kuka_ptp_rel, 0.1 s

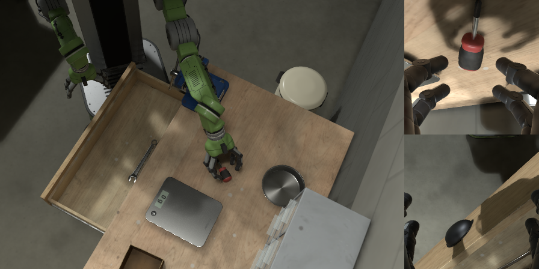R joints -8 -55 90 83 105 165 23, 354 -159 156, 0 0 -100, 0 100 0, 126, tips 18 -74 147, 18 74 147, -18 74 147, -18 -74 147. L joints -1 48 30 25 150 81 79, 824 220 219, 56 11 -82, -19 98 0, 52, tips 18 34 147, 18 -34 147, -18 -34 147, -18 34 147. Torso joints 643. Camera 1215 -81 1698, -34 16 -93, 30 95 6

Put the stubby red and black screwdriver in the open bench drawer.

R: PTP_REL {A1 0.00, A2 -0.04, A3 0.00, A4 0.05, A5 0.00, A6 0.00, A7 0.00}
L: PTP_REL {A1 0.12, A2 2.43, A3 -3.31, A4 -1.13, A5 1.09, A6 -2.73, A7 0.68}
L: GRIP(51.9)
